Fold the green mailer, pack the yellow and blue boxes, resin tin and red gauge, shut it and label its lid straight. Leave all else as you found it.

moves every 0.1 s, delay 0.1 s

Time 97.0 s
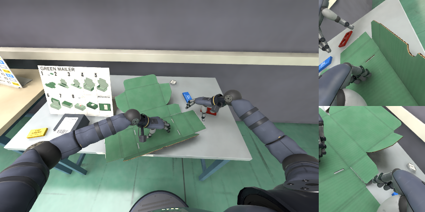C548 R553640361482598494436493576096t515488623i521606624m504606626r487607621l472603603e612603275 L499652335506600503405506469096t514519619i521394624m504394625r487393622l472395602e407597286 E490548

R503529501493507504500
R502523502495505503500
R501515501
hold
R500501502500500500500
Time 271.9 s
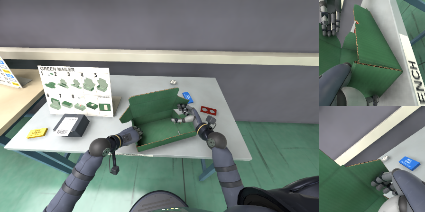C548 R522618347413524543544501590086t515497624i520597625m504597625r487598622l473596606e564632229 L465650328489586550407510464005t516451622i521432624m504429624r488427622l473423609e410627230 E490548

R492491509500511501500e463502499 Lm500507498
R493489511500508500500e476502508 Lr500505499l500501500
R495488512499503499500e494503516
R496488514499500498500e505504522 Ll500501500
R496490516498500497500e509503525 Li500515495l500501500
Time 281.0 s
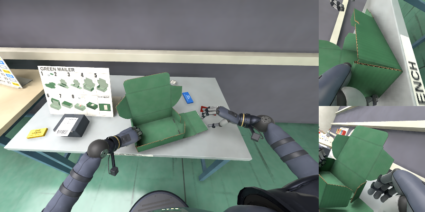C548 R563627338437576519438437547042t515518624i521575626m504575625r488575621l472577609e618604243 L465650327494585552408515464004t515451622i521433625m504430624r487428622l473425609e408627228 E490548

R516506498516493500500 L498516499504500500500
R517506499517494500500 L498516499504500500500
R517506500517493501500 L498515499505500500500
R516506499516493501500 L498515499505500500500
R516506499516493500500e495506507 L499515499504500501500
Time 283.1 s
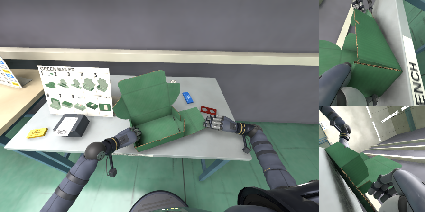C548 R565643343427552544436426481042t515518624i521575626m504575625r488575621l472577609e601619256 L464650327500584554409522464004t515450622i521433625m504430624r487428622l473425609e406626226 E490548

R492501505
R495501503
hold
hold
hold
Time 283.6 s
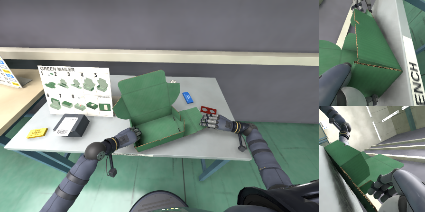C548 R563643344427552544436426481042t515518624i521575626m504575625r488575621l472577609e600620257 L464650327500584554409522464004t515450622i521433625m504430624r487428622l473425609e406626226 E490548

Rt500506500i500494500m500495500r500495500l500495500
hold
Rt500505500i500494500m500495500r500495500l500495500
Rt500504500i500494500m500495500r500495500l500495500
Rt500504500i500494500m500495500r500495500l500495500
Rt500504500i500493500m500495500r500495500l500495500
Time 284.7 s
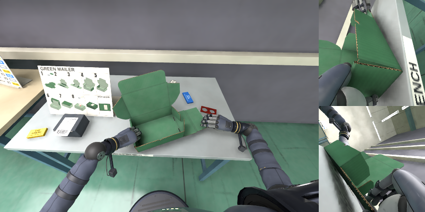C548 R563643344427552544436426481011t515532625i521557627m504559625r488559622l472561609e600620257 L464650327499584554409522464004t515451622i521433625m504430624r487428622l473425609e406626226 E490548

Rt500499500m500495500r500495500l501494500
Rm500495500r500495500l501494500
Rm500495500r500495500
Rt501511497i500493498m500498499r500495500l500496500
Rt502519494i500490497m500498498l500498500
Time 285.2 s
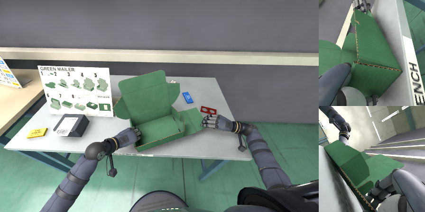C548 R563643344427552544436426481007t515532624i521557626m504552625r488551622l473553609e600620257 L464650327499584554409522464004t515450622i521433625m504430624r487428622l473425609e406626226 E490548

Rt501514495i500491497
Rt501510497i499489496m500498499r500498500l500498500
Rt501511496i499486494m500497498
Rt501516495i498484494m500496498
R500502501t502519492i498483493m500495498
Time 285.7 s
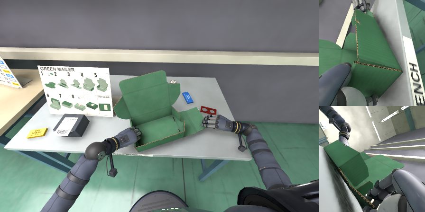C548 R563643344427551544436425481000t516538623i521555626m504551624r488548622l472550609e600620257 L465650327499584553409522464004t515451622i521433625m504430624r487428622l473424609e406626226 E490548

R500504501t502522491i498482492
R499503501500500498500m501495497 L498515500503500504500
R498499501501500496500t502522491i502482493m501493497r500499500l500499500 L498515500503500506500
R496497500502500493500i503483493 L498515500503501506500
R494498500502501490500 L498515500502501506500
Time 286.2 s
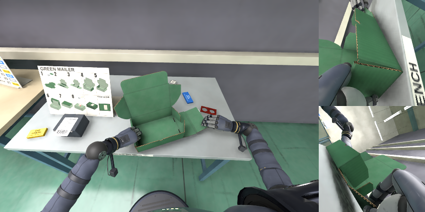C548 R563643344429554545433429479000t515538623i516553625m504550624r488547622l472549609e600619256 L464650327496585553409518464004t515451622i521433625m504430624r487428622l473424609e407626227 E490548

R493499500503500488500 L498515500502500506500
R492499499504500487500t502525488i503483492e511493491 L498515500503500507500
R490499498504500485500 L498515500502501507500
R489500498504500484500 L498515500502501507500
R488499497504500485500 L497515500503500506500
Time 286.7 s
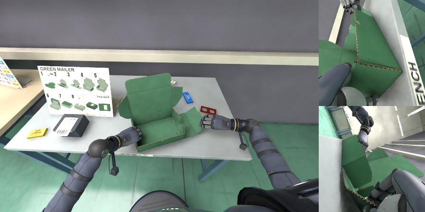C548 R559643343447568551415453475000t516538623i520552625m504550624r488547622l472549609e605616251 L465650327490586551407510464004t515450622i521433625m504430624r487428622l473424609e409627229 E490548

R487498497505499485500t500525489i500484493 L497515500502500506500
R486497497505499484500r501496498
R486496496504500484500 L498515500503500506500
R486496497504500485500
R486498497504499485500
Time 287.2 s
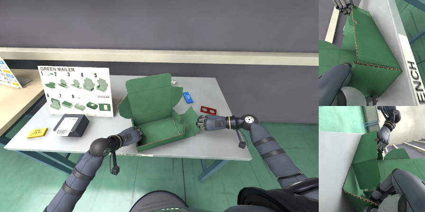C548 R554640341468576557406482472000t514538623i517551624m504550624r488548622l472549609e611611249 L465650327488586550407508464004t515450622i521432625m504430624r487428622l473425609e410628231 E490548

R485499497504499485500
R485500497504500485500
R485501497504500485500
R486502497504500485500
R490503498502500490500
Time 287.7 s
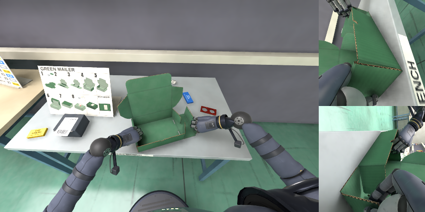C548 R549640340488577563405509471000t514538623i517550624m504550624r488549622l472549609e615607252 L465650327488586550407508464004t515450622i521432625m504430624r487428622l473425609e410628231 E490548

Rm501494496r501494497
hold
hold
R492499499501500495500
R487496498503500489500
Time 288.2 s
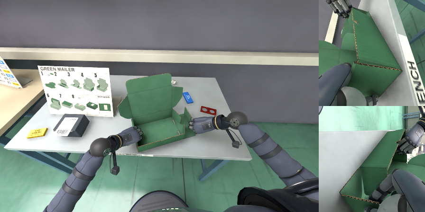C548 R547639339493576564406516471000t513538623i517550624m505550624r487549622l472549609e615607253 L465650327488586550407508464004t515450622i521432625m504430624r487428622l473425609e410627231 E490548

R486493497503500487500
R487491498503500488500r501492496
R487491498503500489500
R486491497503500489500
R485492497503500489500
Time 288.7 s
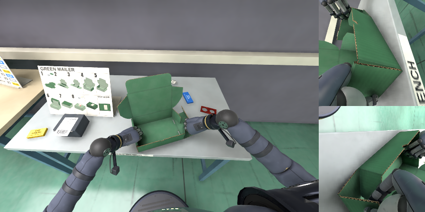C548 R542635337510571569413540472000t513537624i517549624m505550624r486550623l472549609e611609262 L465650327488586550407508464004t515450622i521432625m504430624r487428622l473425609e409627230 E490548

R484492497504500490500 L498515500
R481493495503500490500
R479494494502500491500t504530486i502490495m500498498r501497499
R482497496502499494500
Lr500504499l500501500
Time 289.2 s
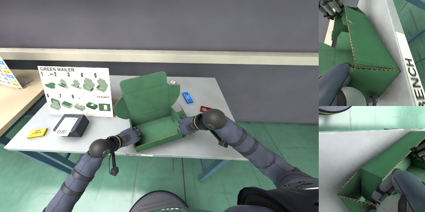C548 R537630337523564573421556476000t516533625i518546623m505544622r487545621l472549609e604612271 L463650328486584552407507464004t514452623i521434624m504432624r487430621l473425609e409627230 E490548

hold
R490504498499500500500
hold
hold
R497506501498499504500
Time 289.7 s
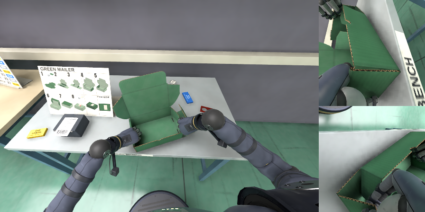C548 R537630336523564573421556476000t516533625i519546623m505544622r487545621l472549609e604612271 L463650328485584552407506464004t514452623i521434624m504432624r487431621l473426609e409627229 E490548

R503509502497499509500
R506510504496500511500e513495481
R511509506496501512500t503529487i501489495m500495497r501496498e513494481
R514510506495501514500e516491479
R515511506495500515500e515490479
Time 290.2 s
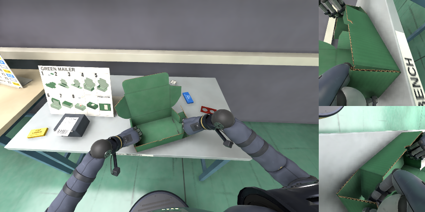C548 R542635337508572568411536472000t516535624i518548623m505548623r487547622l472549609e612608261 L464650327484584552407506463004t513452623i521434624m504432624r487430621l473426609e410628230 E490548

R516512507495500515500 L502513500
R514512507496501513500
R509508505498501508500i501488493r501498499 L501513500500502500500
Ll500501500
hold
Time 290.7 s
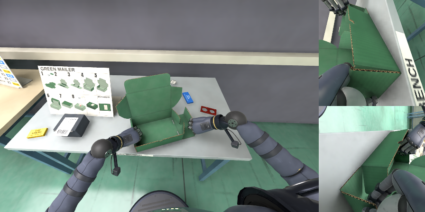C548 R547639339494576565406517471000t517536624i521548623m505547622r488545621l472549609e616605254 L464650327484584551407505463004t513452623i521435624m504432624r487430621l473426609e411628230 E490548

R499502503 Ll500501500
Ll500501500
hold
R499502502499500500500t500521492i498490496m500497499
R501501504496502500500t500507498i499496499m500499500r500499500
R502502508492503499500t500499500i500501500m500501500r500501500l500501500
R500501516489503497500t500498500i500502500m500502500r500503500l500503500
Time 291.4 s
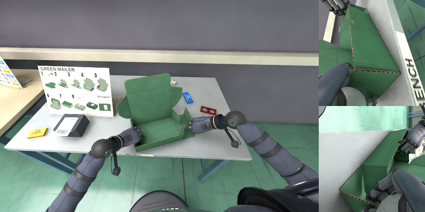C548 R548639340496580560405516473000t519534625i522549624m505547623r488545621l472549609e616605257 L464650328484584551407505463004t513452623i521435624m504432624r487430621l473427609e411628230 E490548

R496500524488503495500t499498500i500504500m500504500r500504500l500504500
R493499527488503493500t499497499i501504500m500505500r500505500l500505500
R493498524490502493500t498498500i500508501m500509502r500510500l500509500
R495498515494501495500t497499499i499508501m500509502r500508500
Rt496500500i499506501m500507502r500509501l500506500
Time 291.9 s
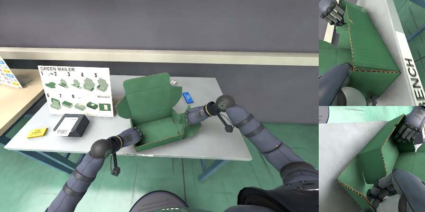C548 R546638349506589545406520473011t517530624i523556624m505555624r488554621l472558609e608606276 L464650327485584552407506463004t513452623i521434624m504432624r487430621l473427609e411628229 E490548

R500501501500500500500i499503501r500506501l500505500
Ri499502501m500502501
R499501501t499496500i499506500m499506500r500507500l500507500
R493502500500500499500t499485500i500514500m499514500r500513500l500511500
R487504498500500497500t499475499i500521500m500520500r500519500l500519500
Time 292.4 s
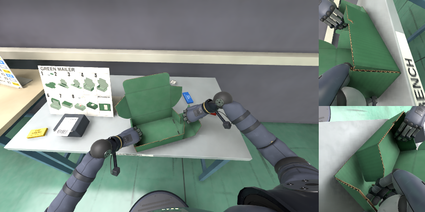C548 R545638350507589545406521473022t514527624i521564625m504564625r488565621l472567609e608607277 L464650327485584552407506464004t513452623i521434624m504432624r487430621l473427609e410628230 E490548

R485504498501500497500t500467497i500525500m500522500r500523500l500523499
R484504497501500497500t501468496i500522500m500516501r500517501l500519497
R484504496501500497500t501477496i500517499m501517500r500510500
R485503496501500496500t503489497i500511498m501513499r500510499l500504498
R487503497502500493500t501498500r500509499
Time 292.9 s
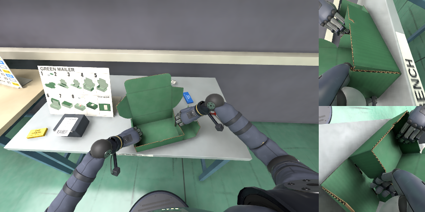C548 R537640347512588547407527474096t515483620i521597625m504595626r488591622l473592608e603609279 L464650327485584552407506464004t513452623i521434624m504431624r487430621l473427609e410628230 E490548

R488503498502499490500t500515505i500497501m500497500r500499500l499500500
R492502500502499492500t499520506i500493502m500493501r500494500
R497501501501500497500t500518504
Rt500511502i500496501m500496500
Rt500508501i500497500r500499500l500502499
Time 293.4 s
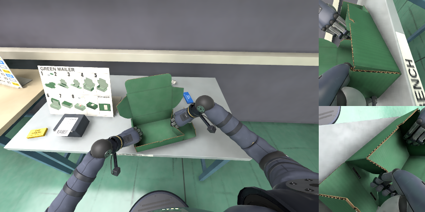C548 R534640346521584549411537474077t515500625i521593626m504593626r488590622l472589609e600610282 L464650327485584552407506464004t513452623i521434624m504431624r487429621l473427609e410628230 E490548

Rt500507501i500497500m500497500r500499500
Rt500507500i500497500r500498500l500501500
Rt500508500i500497500m500497500
Rt500507500i500497500r500498500l499501500
Rt500503500m500498500r500497500l500499500
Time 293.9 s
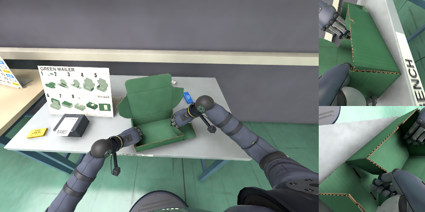C548 R534640346521584549411537474065t515508626i521587626m504589625r488588622l472589609e600610282 L464650327485584552407506464004t513452622i521434624m504431624r487429621l473427609e410628230 E490548

Rt500500499i500500499r500497500l500497500
Rt500498499i500501499
Rr500498500l500498500
Ri501500500m500498500r500497500l500497500
Ri500499500
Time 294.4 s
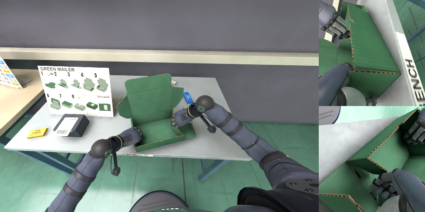C548 R534640346521584549411537474067t515505625i521587625m504587626r488584622l473585609e600610282 L464650327485584552407506464004t513452622i521434624m504431624r487429621l473427609e410628230 E490548

R498500501t500501500
R495497500499500502500t500500499i499500500r499499500
R491494499i500501500
R489493499500500499500t500501500
R488494498501500495500
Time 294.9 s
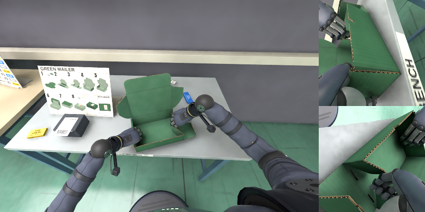C548 R531638346521585549411537474069t515502624i521587625m504586626r487581622l473583609e598610284 L464650327485584552407506464004t513452622i521434624m504431624r487430621l473427609e410628230 E490548

R487495498502500491500
R487496498503500489500
R486497498504500488500
R485497497504500487500
R484497497503500487500
